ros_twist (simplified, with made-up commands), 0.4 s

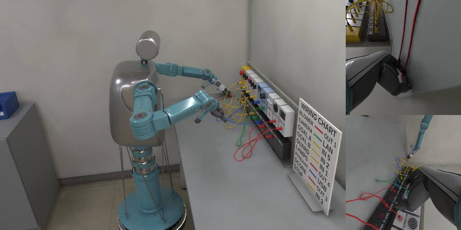R 441 -341 228, 67 1 -74, -1 100 0, 15, tips 17 26 106, 17 68 108, 6 43 74. L 653 469 1, 63 22 -74, -33 94 -1, 5, tips 18 -32 106, 18 -61 108, 6 -43 74. Base. Camera 133 -1658 921, 4 90 -44, 99 -9 -9

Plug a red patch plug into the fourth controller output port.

right_twist: {linear: {x: 0.000, y: 0.000, z: 0.000}, angular: {x: 0.00, y: 0.00, z: 0.00}}
right_gripper: {position: 0.015}
right_thumb: {thumb_x: 0.000, thumb_y: 0.000, thumb_z: 0.000}
right_index: {index_x: 0.000, index_y: 0.000, index_z: 0.000}
right_middle: {middle_x: 0.000, middle_y: 0.000, middle_z: 0.000}
left_twist: {linear: {x: 0.001, y: -0.001, z: -0.001}, angular: {x: 0.00, y: 0.00, z: 0.00}}
left_gripper: {position: 0.000}
left_thumb: {thumb_x: 0.001, thumb_y: -0.008, thumb_z: 0.000}
left_index: {index_x: 0.003, index_y: 0.009, index_z: 0.000}
left_middle: {middle_x: 0.000, middle_y: 0.000, middle_z: 0.000}
cmd_vel: {linear: {x: 0.000, y: 0.000}, angular: {z: 0.000}}
